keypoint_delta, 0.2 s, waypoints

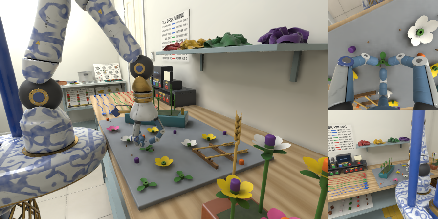R -72 287 586, -1 100 -1, 42 1 91, 25, tips 0 -21 132, 17 10 133, -18 10 132. Base. Camera 323, -1 28 96, 100 3 0

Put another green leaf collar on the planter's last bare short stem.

R507513500501500504498500496t500501500i499499499m500500500 B500500500
